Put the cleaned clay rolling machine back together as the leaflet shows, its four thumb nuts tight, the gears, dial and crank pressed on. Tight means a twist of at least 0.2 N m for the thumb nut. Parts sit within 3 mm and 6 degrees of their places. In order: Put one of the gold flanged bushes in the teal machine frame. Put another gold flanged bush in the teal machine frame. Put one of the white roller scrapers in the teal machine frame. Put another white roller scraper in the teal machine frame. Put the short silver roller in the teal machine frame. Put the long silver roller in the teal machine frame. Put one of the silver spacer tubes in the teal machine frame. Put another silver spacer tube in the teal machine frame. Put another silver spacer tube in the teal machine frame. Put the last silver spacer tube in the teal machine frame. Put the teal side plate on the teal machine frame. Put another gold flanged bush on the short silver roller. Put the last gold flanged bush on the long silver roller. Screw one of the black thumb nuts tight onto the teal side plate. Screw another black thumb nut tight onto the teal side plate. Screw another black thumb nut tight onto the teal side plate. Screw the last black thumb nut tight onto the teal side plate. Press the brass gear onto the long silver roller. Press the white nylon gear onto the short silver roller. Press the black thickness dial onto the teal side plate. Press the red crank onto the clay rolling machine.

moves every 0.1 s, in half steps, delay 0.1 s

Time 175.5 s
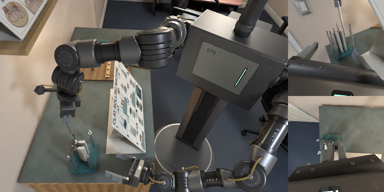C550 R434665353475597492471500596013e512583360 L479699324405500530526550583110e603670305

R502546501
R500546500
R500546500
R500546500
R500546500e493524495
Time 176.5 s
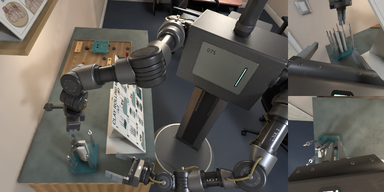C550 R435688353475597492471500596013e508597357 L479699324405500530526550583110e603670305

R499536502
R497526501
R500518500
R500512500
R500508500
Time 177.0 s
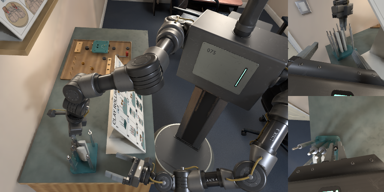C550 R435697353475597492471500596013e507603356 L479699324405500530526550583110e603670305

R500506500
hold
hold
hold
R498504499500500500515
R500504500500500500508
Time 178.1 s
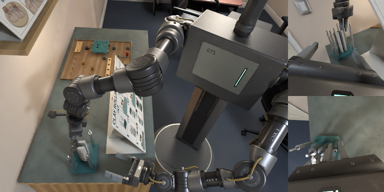C550 R434699353475597492471500596021e507604356 L479699324405500531526550583110e603670305

hold
R500490500
R500478500
R502454501
R503436503500500500504
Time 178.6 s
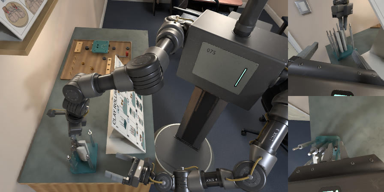C550 R434696353475597492471500596021e507603356 L479699324405500530526550583110e603670305

R502424514500496500500
R503426532501494498500e502444514
R504452561502490496500
R504482585502484495500
R505500598502482495500
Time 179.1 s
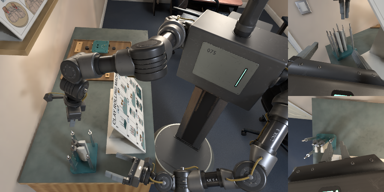C550 R435680361477597492465500594025e509591358 L479699324405500531526550583110e603670305

R505502598502482495504
R505502598504482495500
R506504596505482493500
R505506598503482493500e443490536
R502506599502480495507
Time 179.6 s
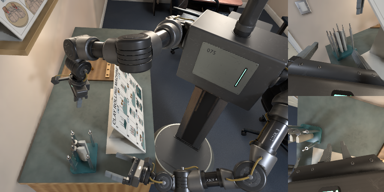C550 R436681387483598491450499587029e498589364 L479699324405500531526550583110e603670305

R500508598502480495500
R502508599504480495507
R502510599504480495500
R501512597504480495507
R499514596502478495500
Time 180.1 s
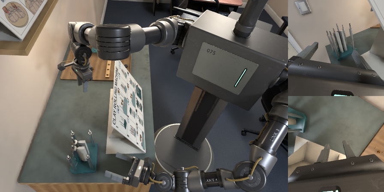C550 R437683412489599491436500577049e482589375 L479699324405500531526550583110e603670305

R499514598502478495508e434502569
R499514598502478496500e439484580
R499514596503478497507
R500514598504478495500e449502576
R499512596504478495508
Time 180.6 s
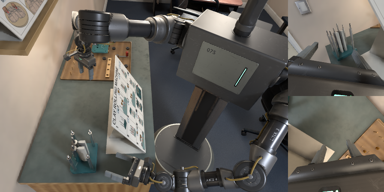C550 R436687437494599491422501562065e465588393 L479699324405500530526550583110e603670305

R499514596503478497500
R499514598503480497508
R498514598504480495500
R500514598504478495507
R500514598503478497500
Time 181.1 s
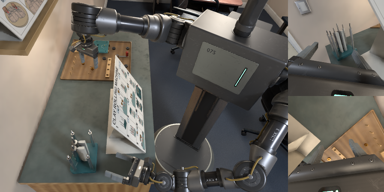C550 R436690462500600494411503546087e454593413 L479699324405500530526550583110e603670305

R499514598502478496508e477514588
R499514598502478496500
R498516600503478497506
R499516598503480497500
R497516597503480497505
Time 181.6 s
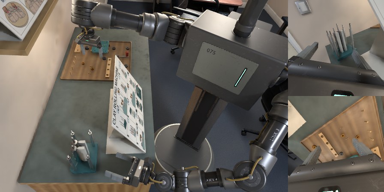C550 R435694488504600496404505528102e448599435 L479699324405500531526550583110e603670305

R499518598503482497500
R497522597503482497500
R497526595501484498500
R497530595501486498500
R498532593500488500500
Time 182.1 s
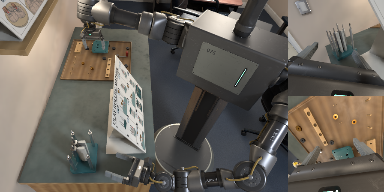C550 R434700512507600498401508512107e447607457 L479699324405500530526550583110e603670305

R496532592502488501500
R496532592502490501500
R495532590500490500500
R497532582500490500500
R497528571502492501500
